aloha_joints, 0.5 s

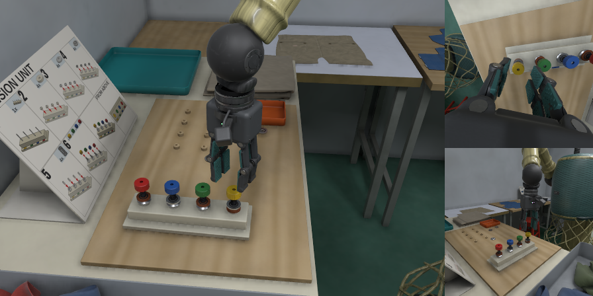R joints 131 -18 45 90 -32 -47 161, 622 297 945, 0 0 -100, 100 -9 0, 42. Torso joints 630. Base. Camera 374 843 1426, 36 -73 -58, -90 -44 0
[2.291, -0.313, 0.786, 1.577, -0.556, -0.826, 2.816, 0.38, 0.630, 0.000, 0.000, 0.000]

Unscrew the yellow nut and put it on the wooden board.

[2.290, -0.318, 0.782, 1.574, -0.551, -0.822, 2.822, 0.38, 0.630, 0.000, 0.000, 0.000]
